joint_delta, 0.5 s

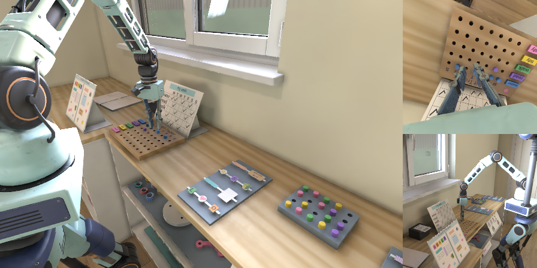R joints -56 46 -4 94 4 39 -3, 354 431 852, 1 1 -100, -80 60 0, 24. Torso joints 379. Base. Camera 204 -481 1281, 33 82 -48, 92 -38 -2

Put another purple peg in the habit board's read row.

R613448478611526447481500 B500500500
